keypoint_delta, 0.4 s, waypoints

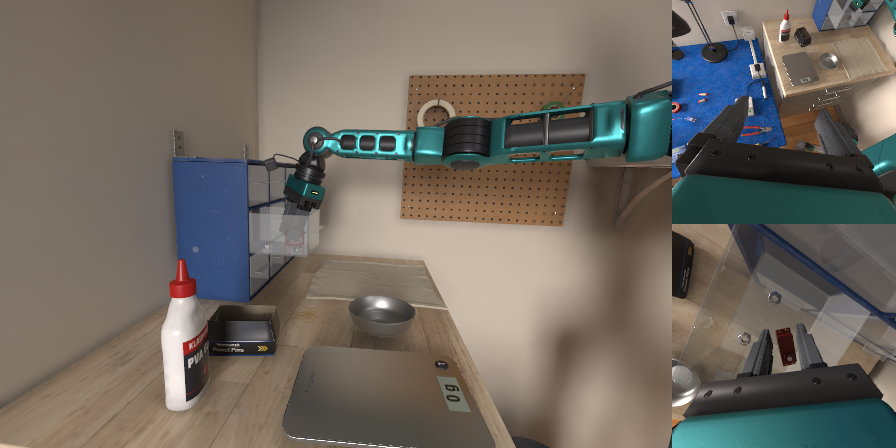R -102 139 702, -32 95 3, -51 -19 84, 35. L 384 -144 58, -65 67 36, 51 4 86, 94. Camera 282, 0 17 99, 100 -3 0

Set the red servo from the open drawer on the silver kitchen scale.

R500500500487494523514505478 L500500500
